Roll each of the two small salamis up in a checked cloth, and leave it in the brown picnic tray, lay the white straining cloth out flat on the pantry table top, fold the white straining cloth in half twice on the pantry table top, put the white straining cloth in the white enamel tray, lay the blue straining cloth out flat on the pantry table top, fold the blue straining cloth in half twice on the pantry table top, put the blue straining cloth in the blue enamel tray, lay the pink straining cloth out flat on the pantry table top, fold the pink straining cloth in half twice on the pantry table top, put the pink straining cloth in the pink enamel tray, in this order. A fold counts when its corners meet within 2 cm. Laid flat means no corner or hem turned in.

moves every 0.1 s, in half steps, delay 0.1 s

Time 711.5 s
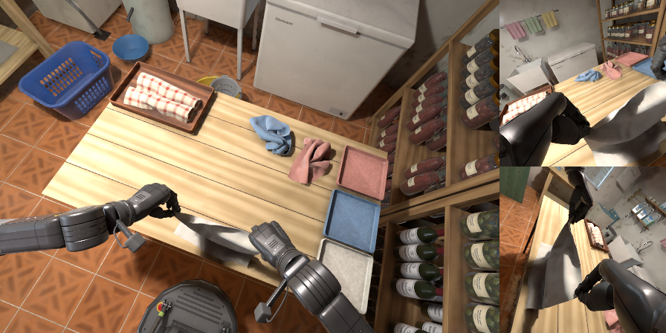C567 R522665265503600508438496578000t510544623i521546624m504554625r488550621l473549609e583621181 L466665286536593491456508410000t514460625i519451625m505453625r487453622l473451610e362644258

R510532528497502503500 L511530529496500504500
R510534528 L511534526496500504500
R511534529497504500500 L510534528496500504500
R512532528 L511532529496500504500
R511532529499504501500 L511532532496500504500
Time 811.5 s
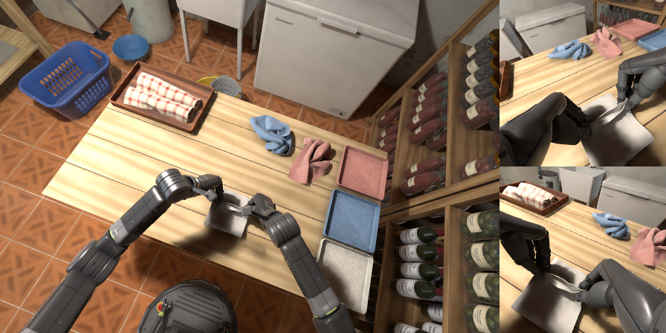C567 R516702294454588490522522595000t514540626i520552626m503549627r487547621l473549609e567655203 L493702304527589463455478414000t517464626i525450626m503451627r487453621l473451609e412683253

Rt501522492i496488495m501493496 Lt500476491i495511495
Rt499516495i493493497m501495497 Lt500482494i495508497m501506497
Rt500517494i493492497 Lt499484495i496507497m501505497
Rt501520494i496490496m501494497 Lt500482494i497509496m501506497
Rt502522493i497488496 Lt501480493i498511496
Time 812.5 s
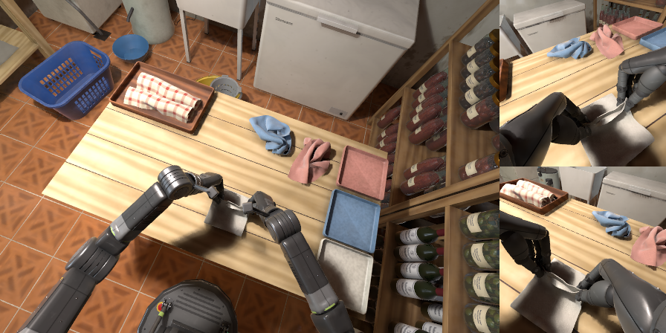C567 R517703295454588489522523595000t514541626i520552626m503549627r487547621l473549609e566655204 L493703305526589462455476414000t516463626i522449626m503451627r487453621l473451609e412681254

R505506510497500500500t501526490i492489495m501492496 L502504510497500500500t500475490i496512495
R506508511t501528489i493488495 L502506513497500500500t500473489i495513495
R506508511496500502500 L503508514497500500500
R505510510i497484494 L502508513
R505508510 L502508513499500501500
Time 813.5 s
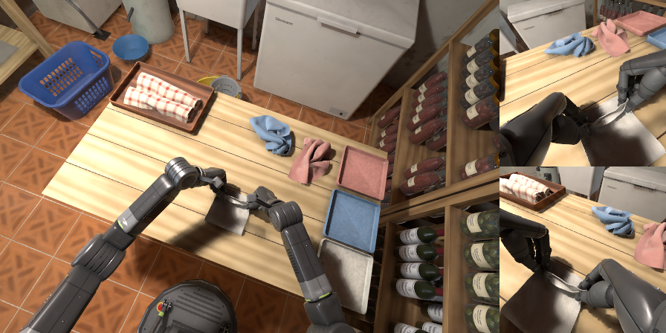C567 R519707301453587486522527594000t515540626i519552626m505549626r487547621l473549609e560656208 L495707311525587458455472415000t517463626i524449626m505451627r487453621l473451609e418677256

R503500503500500500500 L499500504500498500500
hold
L497496500500500500500
R501498496
hold
R503498497t503525491i500485494m500493496r500501501l500501500 Lt500475490i496512495m499507496r500499501l500499500
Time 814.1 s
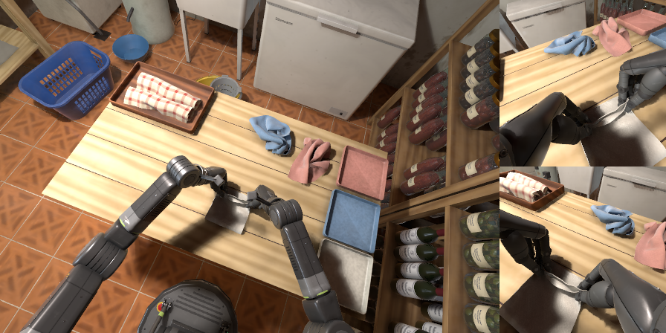C567 R519708302453587485522528593000t515540626i519552626m505549626r487547621l473549609e559656209 L496708312525587457455471415000t517463626i524449626m505451627r487453621l473451609e419676256

R503496500501500499500t502512496i501497499m499502498r500508501l498507501 L497498503503500500500t499487495i497502499m499499498r500493501l499494500
R501496501504500498500t501495498i502508500m500512499r500514501l499515500 L497498506504500498500t499502498i499489501m499489499r500486501l499487501
R503496503504500498500t500488498i501511500m500511498r500516500l500516500 L497498506507500498500t499509499i499487500m500485499r500484500l499484501
R501498501504500498500t500485498i500515499m501514499 Lt499512499i499484500m500486499l500490500
R500496500t499489500i500509499m500508501r500506499l501507499 Lt499509500i499492499m500492500r500494499l501494499
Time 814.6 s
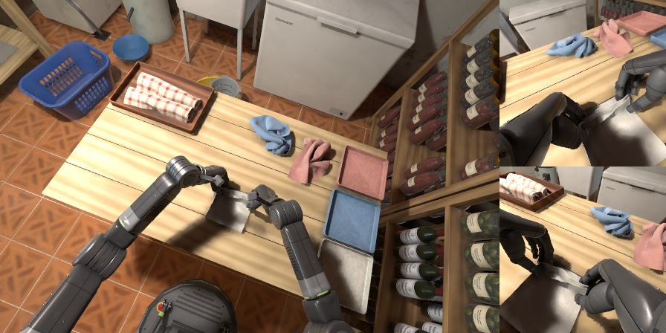C567 R520708302453588487523526594011t515534624i521560626m504560625r487562622l472564610e559656209 L496708313525588460455474415013t516466624i522438626m504439625r487438622l472437610e418676256

Rt500496500i500503499m500504501 Lt500503500i500499499m500498500l501496499
Ri500498500r500501500
Rt500501500
Ri500499500
hold
R497496497
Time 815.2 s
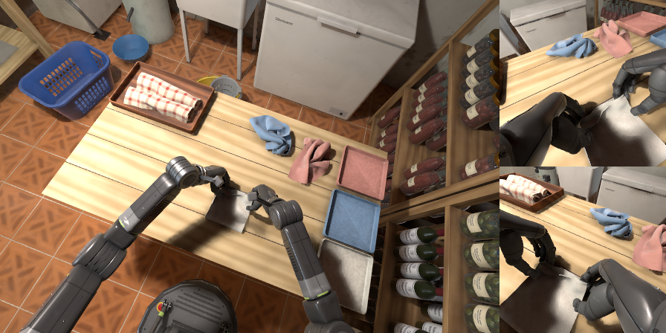C567 R520708303454588488523525594022t515528624i521565625m504566625r487566622l473568609e560656209 L496708313525588460455475415022t515472624i521435625m504435625r487435621l473432609e418677256

R497496494 L497494494
hold
L498496496
hold
hold
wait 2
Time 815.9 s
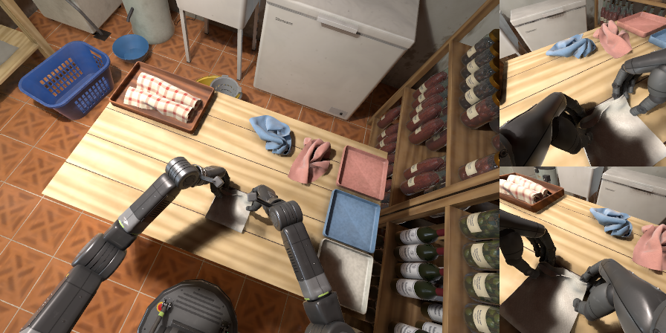C567 R520708302454588488523525594022t515528624i521565625m504566625r487566622l473568609e560656208 L496708313525588460455475415022t515472624i521435625m504435625r487435621l473432609e418677256

R500498503506500497500 L502498504506500497500
R502498510511500497500 L503498511513500495500
R506500517517500494500 L505500518517500494500
R507500522518500492500 L508500521518500492500
R508500524518500492500 L508500524517500494500
R508500524515500495500 L508500524515500495500
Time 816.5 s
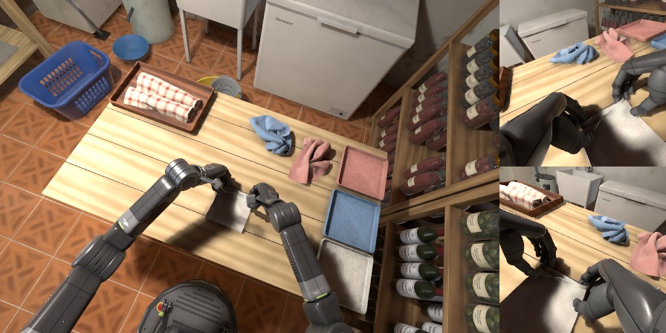C567 R521708306457590497523515596022t515528624i521565625m504566625r487566622l473568609e560657208 L497708316529591469454485413022t515472624i521435625m504435625r487435621l473432609e417678255

R509498522513500495500 L508498524513500495500
R509496522513500495500 L507496522513500495500
R511488515510502495500 L501488517511498497500
R512482505507504493500 L492482512510496501500
R513474498504506493500 L485476508509494502500
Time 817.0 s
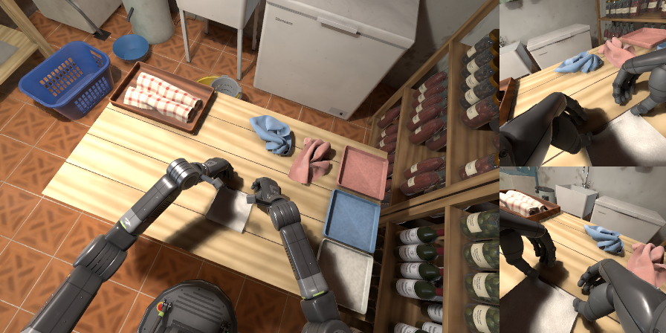C567 R524708312461592507524503597022t515528624i521565625m504566625r487566622l473568609e559658209 L499708323532592480453497412022t515472624i521435625m504435625r487435621l473432609e418678255

R513474495504506493500e513480498 L483472506507494504500
R514474497504506493500 L483474506506494503500
R514474497504506493500 L485472508506494503500
R515474495503506494500 L483474506506494503500
R514474497503506494500 L486474506509494502500
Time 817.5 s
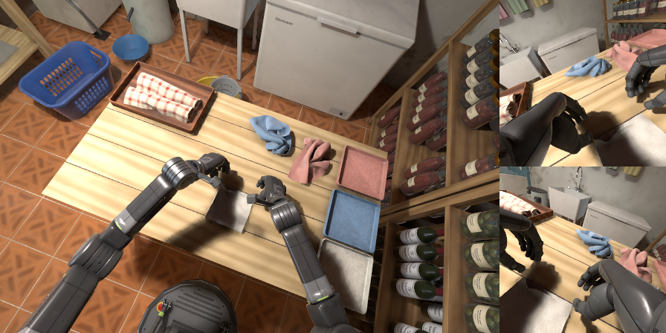C567 R528702312468594512529498596022t515528624i521565625m504566625r487566622l473568609e562654207 L495702326531594487458501409022t515472624i521435625m504435625r487435621l473432609e415677256

R510480495503504494500 L487480505
R506484497501504496500 L490486502503496503500
L493490502501498501500
hold
L499498499
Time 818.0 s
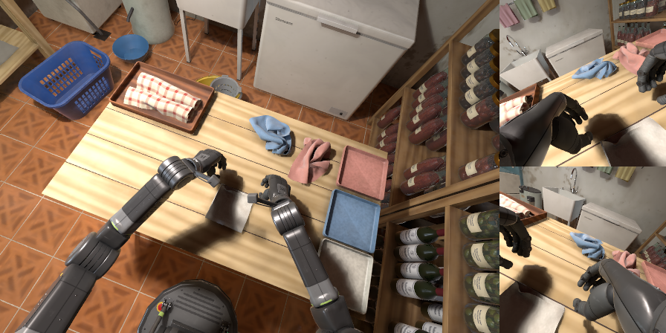C567 R531698312472595515533495594022t515528624i521565625m504566625r487566622l473568609e564652207 L493698327529595492462504408022t515472624i521435625m504435625r487435621l473432609e414677257

hold
R500498497
hold
hold
R500498497
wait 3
R501494487501498496500t500494500i500506500m500506500r500506500l500506500 L501498496503500503500t500505500i500495500m500495500r500494500l500495500
R503492476504496493500t500491500i500509500m500509500r500509500l500509500 L504498490504500504500t500509500i500491500m500491500r500491500l500491500
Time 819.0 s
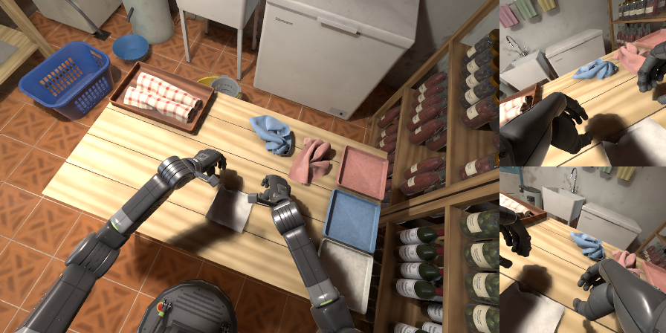C567 R531698312472595514532495594023t515528624i521566625m504566625r487566622l473568609e564652207 L493698327529595493461505408022t515472624i521435625m504435625r487434621l473432609e414677257

R507490463507496490500 L506498484509502505500
R507490454507496487500 L508498483510502507500
R507488452507494487500 L508498483510502507500
R505490453507494487500 L509496484509502508500
R507492454507494487500 L506498484509502508500
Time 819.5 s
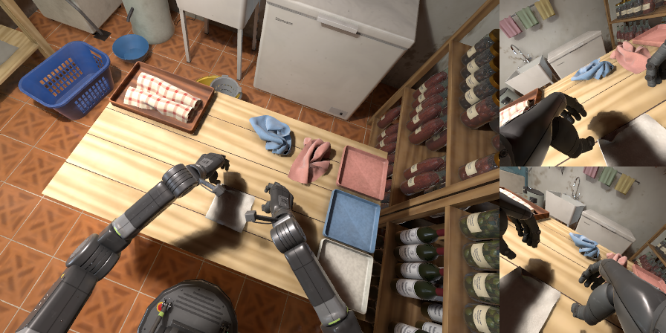C567 R533696302481596519527487595040t515519624i521574625m504574625r487575622l473577609e571652199 L495698324524597499460509409040t515481624i521426625m504426625r487426621l473423609e414678256

R505492453507494487500 L508498483509504508500
R504490452507494487500 L506500484510504507500
R501490452508494488500e523492467 L506500484510502507500
R495494452511492488500 L508502483510502507500
R488496454512490490500 L508504483507504507500
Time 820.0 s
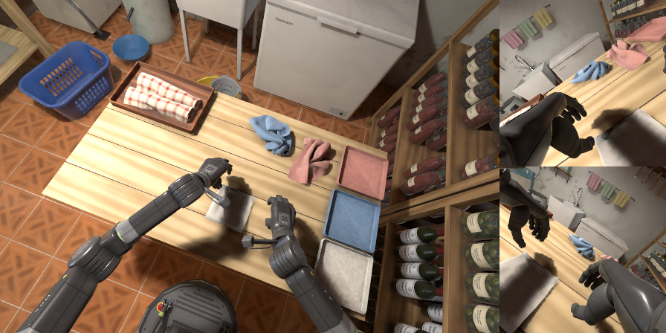C567 R535694290491596525521477595040t515519624i521574625m504574625r487575622l473577609e577652189 L496698321517598507457514411040t515481624i521426625m504426625r487426621l473423609e414680255

R484498453514490491500 L509506484506504505500
R487496452515492489500 L508508486507504504500
R485496451517492491500 L508508486509504505500
R484496453517490491500 L506506484509504505500
R484498453515490489500 L508504486507504504500
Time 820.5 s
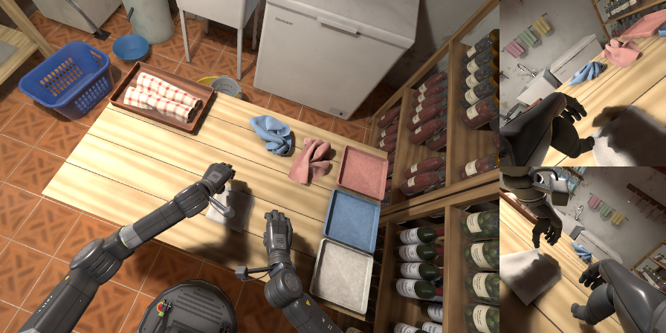C567 R532694279497593537511463592040t515519624i521574625m504574625r487575622l473577609e582654178 L499701317513598513453518414040t515481624i521426625m504426625r487426621l473423609e415681254

R484498453515490489500 L507506487507504504500
R483500454515492492500 L505508488506504505500
R480502454515492495500e507510460 L504510490
R477504457518492498500 L501510493
R474508460518494501500 L499510499
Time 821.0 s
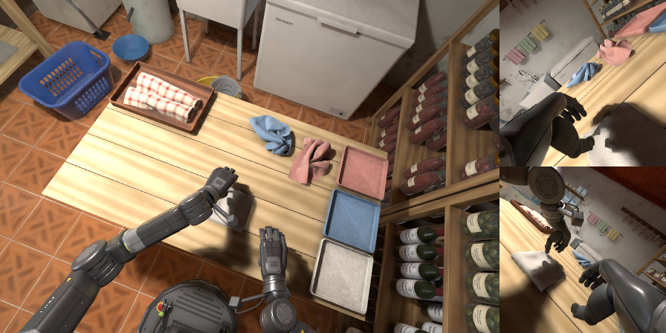C567 R528693268500586550501450586040t515519624i521574625m504574625r487575622l473577609e584658167 L501703315510598518450520416040t515481624i521426625m504426625r487426621l473423609e415683252

R472510460518494501500 L497510500
R472508460518494501500 L497510500
R472508460518494501500 L499510499
R472508460518494501500 L499510499
R472510460518492501500 L500510500
